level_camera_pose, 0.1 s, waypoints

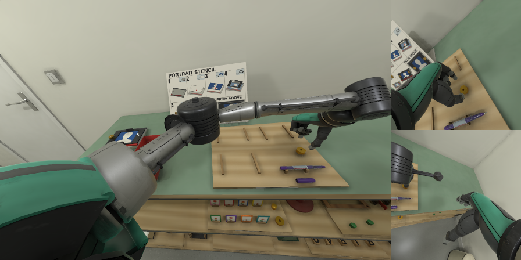R 433 167 111, 0 100 0, 65 0 76, 96, tips 15 -12 123, 21 106 124, 4 106 125, -13 107 122, -28 104 102. L 332 341 338, -1 100 0, -6 0 -100, 27, tips 15 -18 124, 15 -76 126, 6 -44 74, -10 -41 66, -21 -39 59. Base. Head 41 26. Camera 408, -9 58 81, 99 14 0
R608542278500600500565500576096t500500500i500500500m500500500r500500500l500500500 L583585335499600500494500400027t500500500i500500500m500500500r500500500l500500500 B500500500 E500500

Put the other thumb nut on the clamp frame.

L583588334500600500494500400027t501501500i500500499l501500499 E499500
